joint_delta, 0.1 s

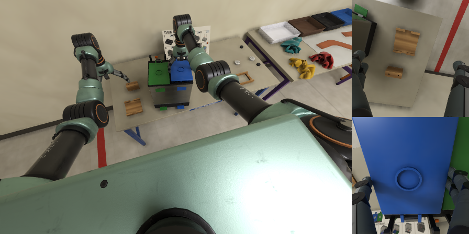R joints 61 -3 36 0 -103 -76, 663 -202 311, -10 3 -99, 20 98 1, 126, tips 0 -76 145, 12 69 146, -12 68 146. L joints 54 -3 50 -2 -108 -76, 648 204 310, -7 0 -100, -21 98 1, 126, tips 0 84 141, 12 -83 141, -12 -83 142. Torso joints 875. Base. Camera 115 -17 854, 40 -11 -91, -27 -96 0

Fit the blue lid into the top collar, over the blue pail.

R499500503500498500486t500521506i500485503m500485503 L498500503500499500500t500499500i500499500m500500500 T497 B500500500
